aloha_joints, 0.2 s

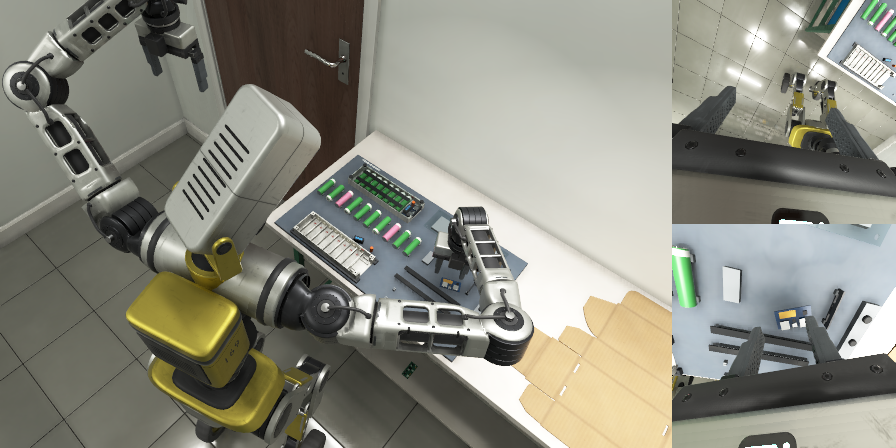R joints 105 75 -115 104 -89 78 19, 401 -387 61, 0 0 -100, 17 -99 0, 51. L joints 163 44 -125 85 -44 115 -145, 343 283 448, 0 0 -100, 0 -100 0, 110. Torso joints 377. Base. Camera -281 -384 1076, 54 25 -80, 44 -90 2
[2.837, 0.775, -2.186, 1.488, -0.770, 2.012, -2.523, 1.00, 1.832, 1.308, -2.016, 1.823, -1.550, 1.368, 0.326, 0.46, 0.377, 0.000, 0.000, 0.000]

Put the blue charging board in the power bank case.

[2.837, 0.775, -2.186, 1.488, -0.770, 2.012, -2.523, 1.00, 1.850, 1.312, -2.094, 1.788, -1.552, 1.309, 0.327, 0.46, 0.377, 0.000, 0.000, 0.000]
